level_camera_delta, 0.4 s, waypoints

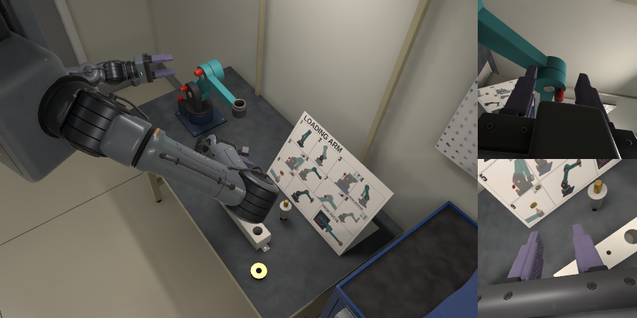R 34 1054 775, 63 75 18, 14 12 -98, 41. L -251 920 1161, 97 0 24, 0 -100 0, 53. Base. Camera 1264, 0 79 62, 100 0 0

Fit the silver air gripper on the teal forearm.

R580576445488530453500 L500500500 B500500500
